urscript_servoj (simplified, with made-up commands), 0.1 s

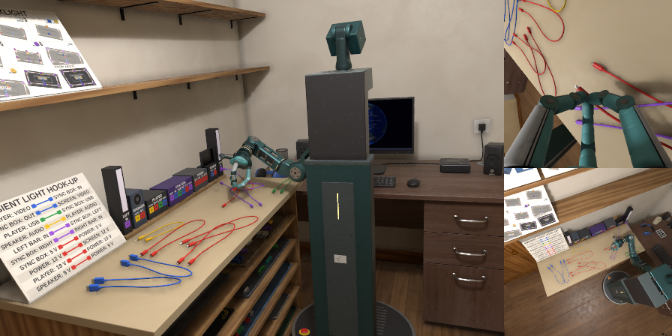R joints -80 36 86 83 -103 121, -36 474 903, -60 3 -80, 80 -4 -60, 2, tips 0 -11 151, 7 4 148, -7 4 148. Torso joints 553. Base. Camera -1623 -310 1426, 89 39 -25, 38 -92 -9
servoj([-1.4017, 0.6366, 1.5022, 1.4409, -1.7898, 2.1098])
rq_move(251)
set_thumb([0.000, -0.011, 0.151])
set_index([0.007, 0.004, 0.148])
set_middle([-0.007, 0.004, 0.148])
set_torso([0.553])
set_base([0.000, 0.000, 0.0000])

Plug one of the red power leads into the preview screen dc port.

servoj([-1.3341, 0.5541, 1.6633, 1.4806, -1.7685, 2.1880])
rq_move(247)
set_thumb([0.000, -0.015, 0.153])
set_index([-0.008, -0.004, 0.138])
set_middle([0.007, -0.004, 0.138])
set_base([0.000, 0.000, -0.0001])
